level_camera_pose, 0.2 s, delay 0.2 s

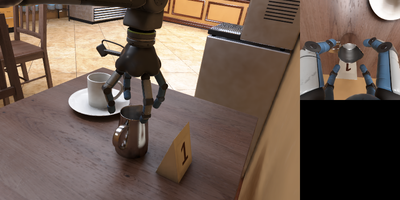R -6 282 505, 0 100 0, 92 0 40, 95, tips 0 -56 147, 55 0 147, 0 54 147, -55 0 147. Camera 411, 5 46 88, 99 -11 0
R499571376500600500592500540095t500500500i500500500m500500500r500500500

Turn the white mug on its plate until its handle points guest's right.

R486565398500600500600500497147t500473500i529500500m500529500r471500500
